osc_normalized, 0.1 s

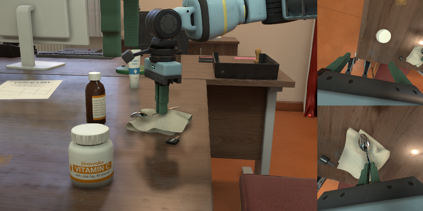R 469 -458 36, 1 -1 -100, 54 -84 1, 6. L 482 -73 236, 0 0 -100, 0 -100 0, 110. Camera 378 409 283, 11 -96 -26, -99 -11 1

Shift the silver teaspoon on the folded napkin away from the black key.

[-0.004, 0.001, 0.064, 0.000, 0.000, 0.000, 0.90, 0.000, 0.000, 0.000, 0.000, 0.000, 0.000, -1.00]
